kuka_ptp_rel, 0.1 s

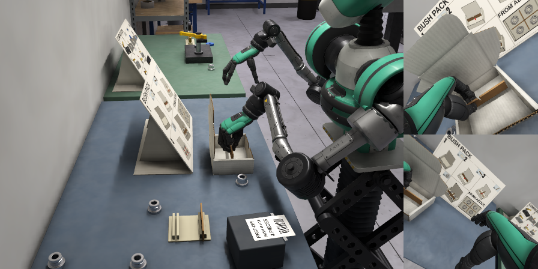R joints -13 35 52 143 61 -104 4, 306 -394 188, 0 0 -100, 100 0 0, 96, tips 15 -12 123, 21 106 124, 4 106 125, -13 107 122, -28 104 102. L joints 51 6 -74 110 11 -106 78, 382 -104 65, 0 -1 -100, -100 -1 0, 0, tips 15 -40 124, 23 -54 125, 6 -54 125, -10 -42 56, -22 -42 51. Torso joints 288. Base. Camera 548 1037 717, -5 -88 -47, -100 6 -1

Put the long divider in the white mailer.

L: PTP_REL {A1 -0.45, A2 0.15, A3 -0.44, A4 -0.40, A5 -0.47, A6 0.71, A7 0.22}
